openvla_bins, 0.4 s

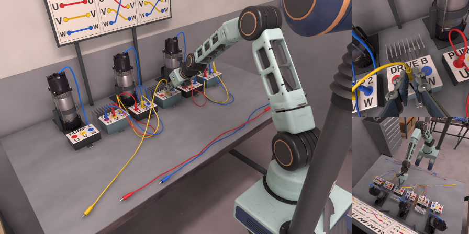R -32 -139 1316, -41 28 87, 80 -36 48, 11. Base. Camera 715, -4 -82 -56

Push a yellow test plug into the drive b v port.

129 135 132 128 128 128 0 128 128 128
